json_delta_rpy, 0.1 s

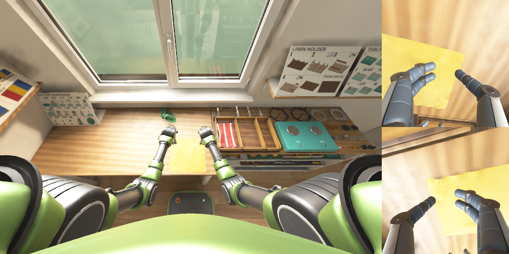R 556 -93 862, -1 5 -100, -99 12 1, 36, tips 0 -28 146, 12 26 146, -12 26 147. L 559 129 866, -1 -5 -100, 100 9 -1, 36, tips 0 27 145, 12 -26 146, -12 -26 146. Base. Head 0 58. Camera 111 -3 1780, 52 0 -85, 0 -100 0

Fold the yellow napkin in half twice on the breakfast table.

{"right": {"position": {"x": -1.2, "y": 0.0, "z": 0.8}}, "left": {"position": {"x": -1.2, "y": 0.0, "z": 0.8}}, "base": {"forward": -18.9, "left": 6.0, "turn_left": -0.1}}
